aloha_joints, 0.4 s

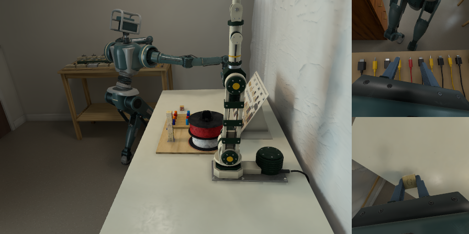R joints 63 76 -61 41 -115 81 72, 343 -787 49, -11 -33 -94, -96 28 1, 29. L joints 94 38 -92 84 -55 107 -113, 415 169 153, -55 -15 -82, -27 96 0, 56. Torso joints 301. Base. Camera -1542 -1690 786, 71 56 -44, 59 -80 -6
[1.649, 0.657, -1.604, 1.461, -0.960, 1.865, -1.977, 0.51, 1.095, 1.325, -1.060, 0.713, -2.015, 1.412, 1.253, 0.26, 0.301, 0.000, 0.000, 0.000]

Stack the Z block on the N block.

[1.649, 0.657, -1.604, 1.460, -0.960, 1.865, -1.977, 0.51, 1.026, 1.504, -1.045, 1.052, -1.880, 1.348, 0.971, 0.00, 0.301, 0.000, 0.000, 0.000]
